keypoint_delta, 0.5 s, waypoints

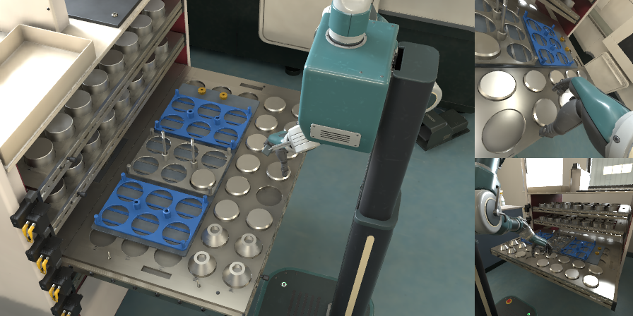R 129 1320 1220, -1 100 1, -42 -1 91, 85, tips 15 -4 124, 24 97 125, 6 97 125, -10 40 66, -22 39 59. Base. Camera 1394, 1 73 68, 100 -1 0

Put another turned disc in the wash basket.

R513517509498501496506501509t500500500i500500500m500499500r500500499l500500500
